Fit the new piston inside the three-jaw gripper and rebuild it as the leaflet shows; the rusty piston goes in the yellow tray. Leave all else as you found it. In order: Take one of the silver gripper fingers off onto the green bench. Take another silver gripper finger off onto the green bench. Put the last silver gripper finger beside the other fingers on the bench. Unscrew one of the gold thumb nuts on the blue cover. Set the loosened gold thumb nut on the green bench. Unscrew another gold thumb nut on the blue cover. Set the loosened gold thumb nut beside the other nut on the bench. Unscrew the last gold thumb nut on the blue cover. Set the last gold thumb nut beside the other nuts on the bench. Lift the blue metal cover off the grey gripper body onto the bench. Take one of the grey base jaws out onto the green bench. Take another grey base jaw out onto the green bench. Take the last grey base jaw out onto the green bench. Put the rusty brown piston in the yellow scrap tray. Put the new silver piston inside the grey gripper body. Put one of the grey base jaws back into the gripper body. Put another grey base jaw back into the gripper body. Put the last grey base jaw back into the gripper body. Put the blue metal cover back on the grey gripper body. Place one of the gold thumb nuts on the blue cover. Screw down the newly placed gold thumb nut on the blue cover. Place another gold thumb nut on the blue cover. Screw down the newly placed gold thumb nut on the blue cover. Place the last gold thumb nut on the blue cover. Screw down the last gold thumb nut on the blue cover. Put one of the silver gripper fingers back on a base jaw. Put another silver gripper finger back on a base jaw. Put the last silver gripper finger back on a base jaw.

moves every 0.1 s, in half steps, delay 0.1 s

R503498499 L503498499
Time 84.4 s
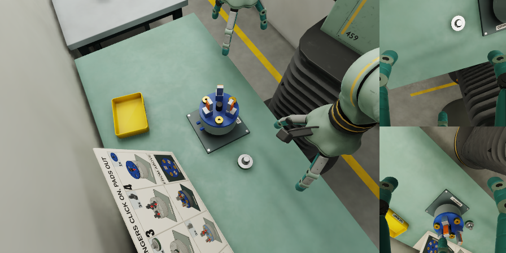C565 R526612376500600500562500421142t500418647i571541647m429541647e510581438 L559619289500600500438500578142t500582647i571459647m429459647e623568261

L507498497
L511498491
L521498476
L533498462
L545498446
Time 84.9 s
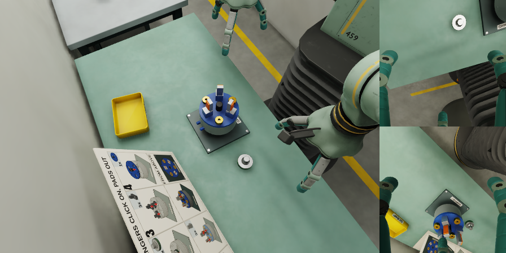C565 R526612376500600500562500421142t500418647i571541647m429541647e510581438 L561619287500600500438500579142t500582647i571459647m429459647e626568260

L554498435
L562498424
L569498417
L573498412
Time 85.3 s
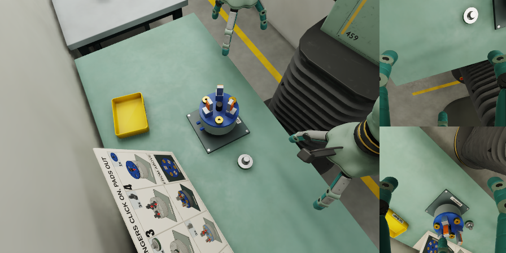C565 R526612376500600500562500421142t500418647i571541647m429541647e510581438 L569619277500600500438500579142t500582647i571459647m429459647e637569255

L574496410
L571498411
L569496414
L564498420
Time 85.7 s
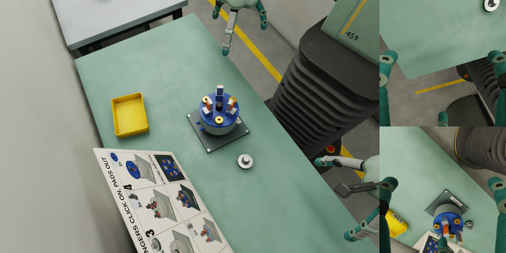C565 R526612376500600500562500421142t500418647i571541647m429541647e510581438 L578619265500600500438500579142t500582647i571459647m429459647e647569252

L558498430
L546498444
L534498461
L521498476
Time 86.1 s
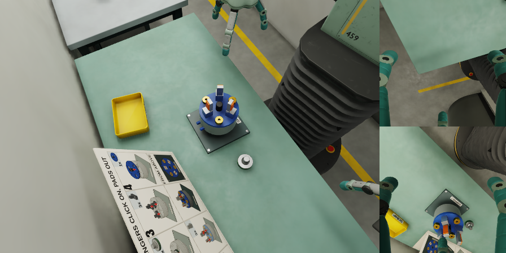C565 R526612376500600500562500421142t500418647i571541647m429541647e510581438 L587619253500600500438500579142t500582647i571459647m429459647e657570250

hold
hold
hold
hold
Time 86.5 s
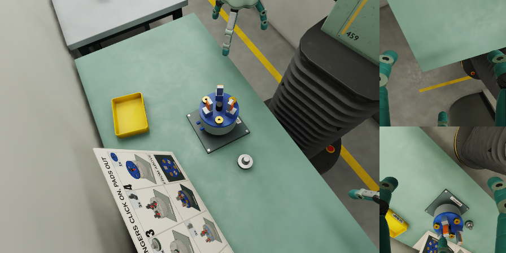C565 R526612376500600500562500421142t500418647i571541647m429541647e510581438 L590619250500600500438500579142t500582647i571459647m429459647e660571250

hold
hold
R503496502 L503496502
R505494503 L503494502
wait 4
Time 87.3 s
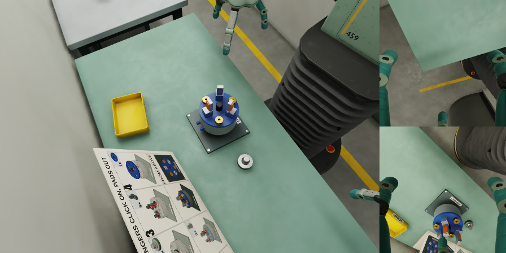C565 R527612376500600500562500421142t500418647i571541647m429541647e510580438 L590619250500600500438500579142t500582647i571459647m429459647e660570250

B501499502
B506496513
B515491530
B523487545
B525485548
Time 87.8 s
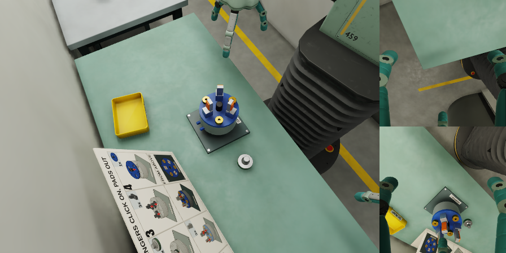C565 R525611371500600500565500424142t500418647i571541647m429541647e505580432 L593618248500600500435500576142t500582647i571459647m429459647e662570250

B521487540
B512493523
hold
hold
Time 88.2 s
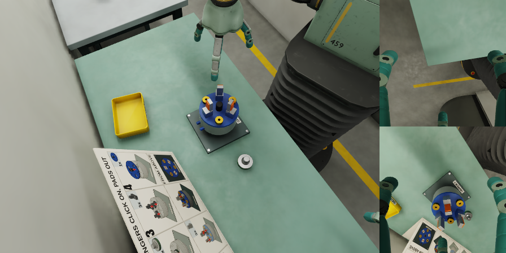C565 R515612356501600501573500432142t500418647i571541647m429541647e491580416 L596619241501600500427500568142t500582647i571459647m429459647e667570252

R510494504
hold
hold
hold
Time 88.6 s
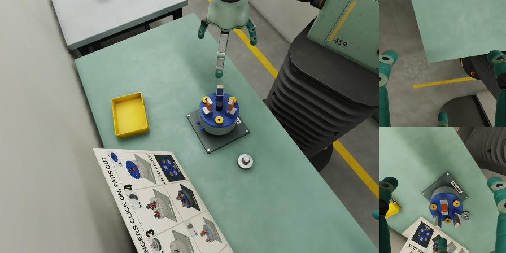C565 R517611357500600500573500432142t500418647i571541647m429541647e491580416 L600618242500600500427500568142t500582647i571459647m429459647e668570252

hold
hold
hold
hold
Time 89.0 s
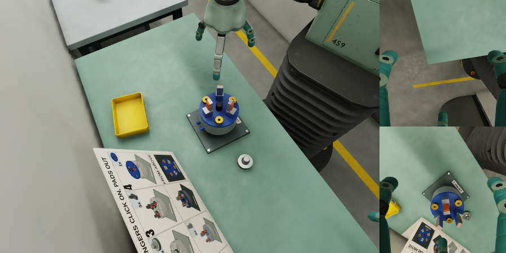C565 R516612357500600500573500432142t500418647i571541647m429541647e491580416 L598619241500600500427500568142t500582647i571459647m429459647e667570252

hold
hold
E488500
E462500
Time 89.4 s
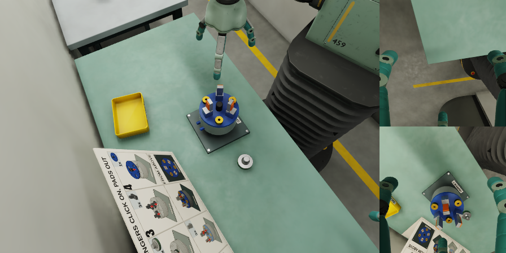C565 R516612357500600500573500432142t500418647i571541647m429541647e491580416 L598619242500600500427500568142t500582647i571459647m429459647e667570252

E433500
E416500
E422500
E448500
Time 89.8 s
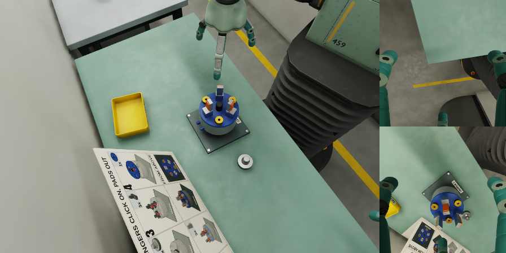C565 R516612357500600500573500432142t500418647i571541647m429541647e491580416 L599619242500600500427500568142t500582647i571459647m429459647e667570252

hold
hold
hold
hold
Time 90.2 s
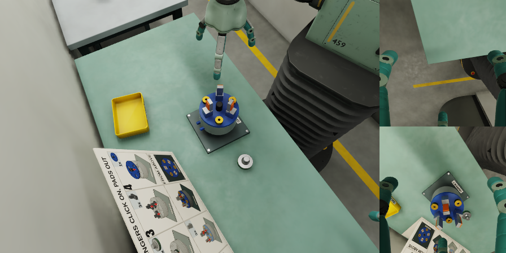C565 R516612357500600500573500432142t500418647i571541647m429541647e491580416 L598619242500600500427500568142t500582647i571459647m429459647e667570252

hold
hold
R502500490500470500500t500505500i496498500m504498500
R501502479500440500500t500512500i490494500m510494500
R502506467500410500500i490494500m510494500
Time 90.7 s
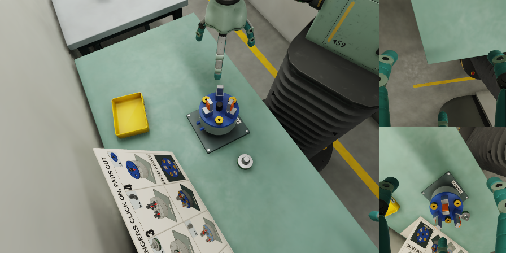C565 R516612356500600500580500441137t500424647i566538647m434538647e491580415 L598619242500600500427500568142t500582647i571459647m429459647e667570252

R501506462500396500500t500509499i491495499m509495499
R502508460500390500500t500506500i491495500m509495500
R502510460498388499500t500506500i490495500m510495500
R502514460498386499500t500506500i490494500m510494500
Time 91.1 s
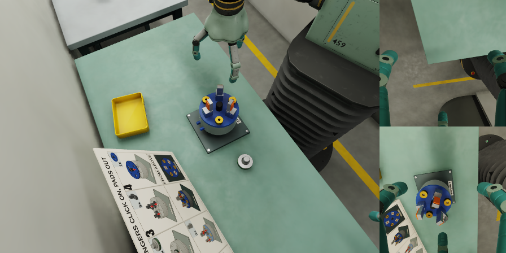C565 R516613350500600501599500486115t500433647i556532647m444532647e492578412 L599619241500600500427500568142t500582647i571459647m429459647e667570252

R501516462497386501500t500507500i490494500m510494500
R501518464497386501500t500507500i490494500m510494500
R502522467499388502500t500508500i490494500m510494500
R502528473500394500500t500508500i490494500m510494500
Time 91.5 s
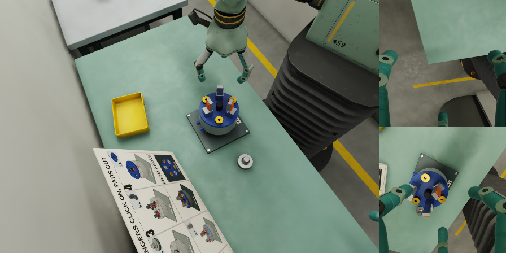C565 R517617343500600500585500553087t500443647i542524647m458524647e492576406 L599619242500600500427500568142t500582647i571459647m429459647e667570252

R501532481500406500500t500509500i490494500m510494500
R501524492498434499500t500509500i489494500m511494500
Rt500511500i489494500m511494500
Rt500512500i489494500m511494500
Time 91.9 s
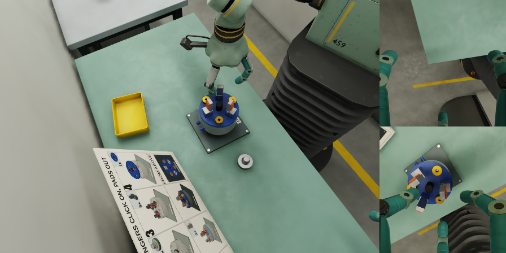C565 R517621340500600500558500582065t500453647i532518647m468518647e492576405 L599619241500600500427500568142t500582647i571459647m429459647e668570252

R501500503t500512500i495497500m505497500
Rt500512500i495497500m505497500
Rt500509500i499499500m501499500
Rt500512496i482489492m518489492
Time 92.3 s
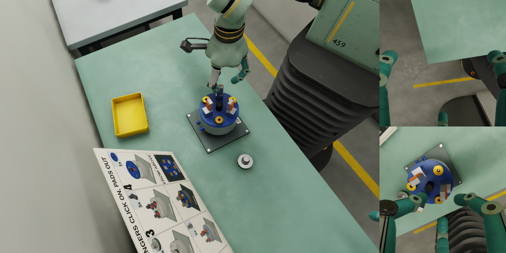C565 R517621341500600500555500584043t500468647i524514647m476514647e492577405 L599619242500600500427500568142t500582647i571459647m429459647e668570252

Rt500502500i499499500m501499500
R501496503t500508497i491495496m509495496
R501488503t500499502i508505503m492505503
R501490503t500500501
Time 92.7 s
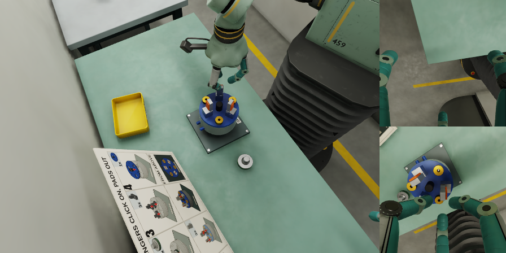C565 R516621341500600500555500583025t500476645i516509644m484509644e492577405 L599619242500600500427500568142t500582647i571459647m429459647e668570252

R502518505
R502548505i503502501m497502501
R502562505
R500560504
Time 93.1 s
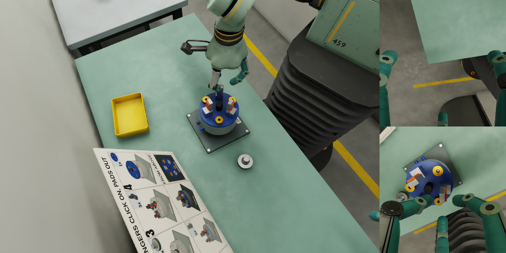C565 R517624341500600500555500583036t500474646i522513646m478513646e492578405 L599619242500600500427500568142t500582647i571459647m429459647e668570252

R501548503
R501538503
R503524503
hold
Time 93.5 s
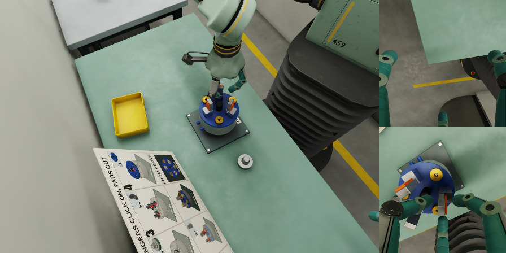C565 R516632341500600500555500583036t500474646i522513646m478513646e490583406 L598619242500600500427500568142t500582647i571459647m429459647e667570252

hold
Rt500505500i495497500m505497500
Rt500511500i490494500m510494500
Rt500511500i490494500m510494500
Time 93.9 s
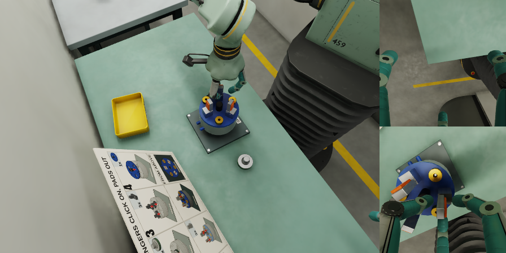C565 R517634341500600500555500583027t500479646i519511647m481511647e490584406 L599619242500600500427500568142t500582647i571459647m429459647e668570252

Rt500506500i495497500m505497500
Rt500506497i491495495m509495495
Rt500513492i483490488m517490488
Rt500512493i485491490m514492490
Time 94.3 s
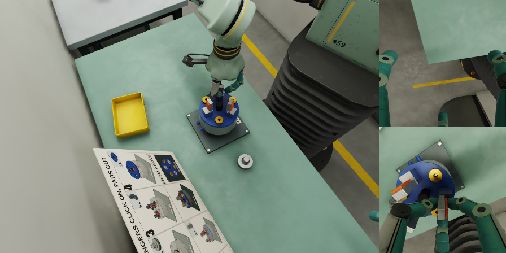C565 R517634341500600500555500583012t500485646i512508646m490506644e490584406 L599619241500600500427500568142t500582647i571459647m429459647e668570252

Rt500513493i485490490m512493493
Rt500514492i483488489m512493492
Ri484488489
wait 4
R499494502
R499492502i485487489
hold
Rt500515492i484486488m513492491
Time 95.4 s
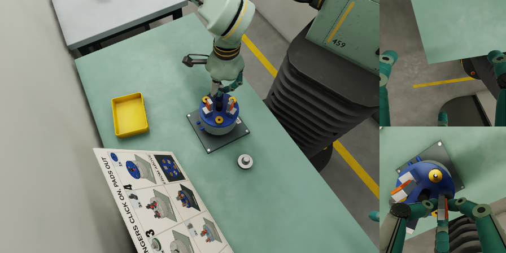C565 R516634341500600500555500583009t500486645i511508645m492504643e490585406 L599619242500600500427500568142t500582647i571459647m429459647e668570252

Rt500517490i481484485m516491488
Rt500520488i479483483m519489486
Rt500521487i477482481m520489484
hold
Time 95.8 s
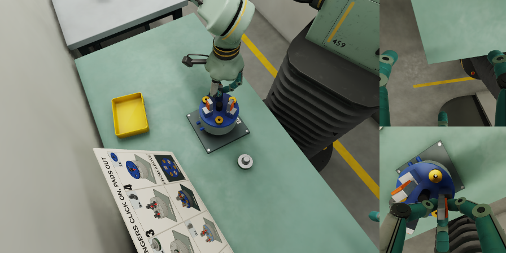C565 R516634341500600500555500583008t500486645i511507645m493504642e490585406 L598619241500600500427500568142t500582647i571459647m429459647e668570252

R502484501m519489485
R504472501
R504460501i478482482m518490487
R503458503t500514492i485485488m511493493
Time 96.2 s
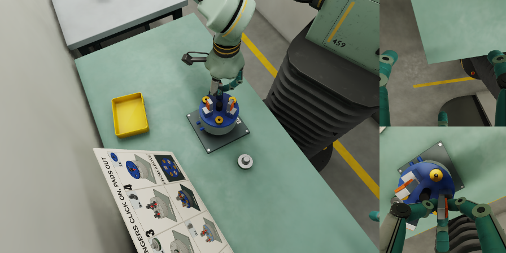C565 R516631341500600499555500583007t500486645i511507645m493504642e490584406 L599619242500600500427500568142t500582647i571459647m429459647e668570252

R488454508502500501500t500516491i484484487m512492491
R470454517t500518489i481483484m515491489
R441474533t500521487i478481481m518490486
R411502548
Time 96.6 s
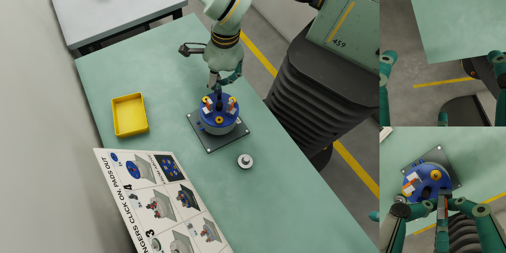C565 R514625342500600500555500583008t500486645i511507645m493504642e491579407 L599619241500600500427500568142t500582647i571459647m429459647e668570252

R392534560t500518490i482483485m514492490
R384556563t500514492i486485489m509494494
R389576561
R395588557
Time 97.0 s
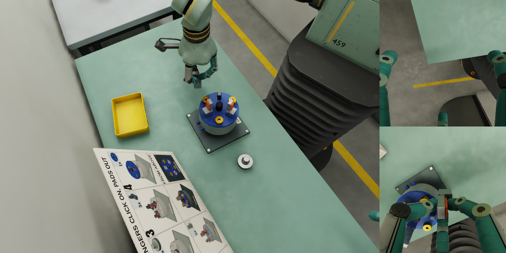C565 R498630351500600500555500583008t500485645i512506645m493503642e491581418 L598619242500600500427500568142t500582647i571459647m429459647e668570252

R409602549t500517490i484484486m512493492
R422612543t500520489i481483484m514492490
R445612533t500522486i478481481m517490487
R464602521
